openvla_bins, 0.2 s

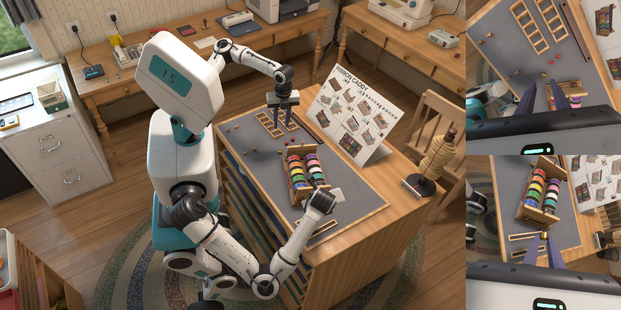R 326 170 1223, 25 15 96, 91 -36 -19, 21. L 211 -134 1473, 6 66 75, 100 -10 1, 37. Base. Camera 1212, -6 -66 -75

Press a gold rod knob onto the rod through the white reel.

142 139 161 130 127 145 0 157 148 142 128 128 128 1 128 128 128
